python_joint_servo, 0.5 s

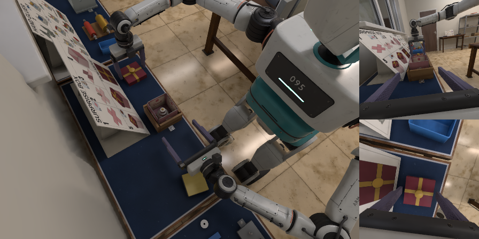R joints 85 75 -92 78 -90 83 -91, 445 -540 37, 0 0 -100, -100 -7 0, 113. L joints 54 28 -78 92 131 -28 102, 438 -137 85, 1 -98 -21, -100 -1 0, 128. Torso joints 266. Camera 640 96 806, -28 -35 -89, -84 55 5
right.servo_j([1.482, 1.315, -1.602, 1.369, -1.569, 1.454, -1.583])
right.gripper.move(0.113)
left.servo_j([0.935, 0.491, -1.358, 1.605, 2.295, -0.495, 1.788])
left.gripper.move(0.128)
torso.move(0.266)

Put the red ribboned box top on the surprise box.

right.servo_j([1.456, 1.314, -1.609, 1.372, -1.569, 1.420, -1.580])
right.gripper.move(0.107)
